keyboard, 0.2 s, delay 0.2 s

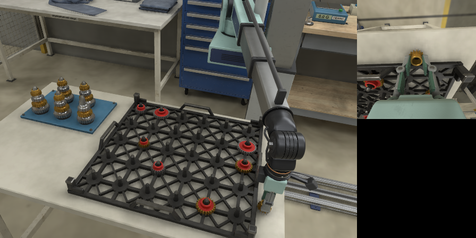R 287 704 537, 0 100 0, -28 0 -96, 28. Base. Camera 736, 2 60 80, 100 -4 0

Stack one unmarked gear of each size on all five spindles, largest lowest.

> r20 x12
